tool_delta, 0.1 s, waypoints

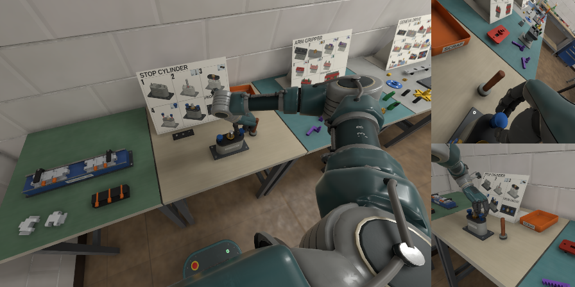R 112 552 457, 0 100 0, 91 0 41, 18, tips 10 30 124, 23 63 125, 7 63 125, -10 43 56, -22 42 51. Base. Head -20 55. Camera 670, 0 82 57, 100 0 0

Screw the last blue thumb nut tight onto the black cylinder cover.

R500501500500499501486t503505499i500498500m500498500r500500500l501499501 B500500500
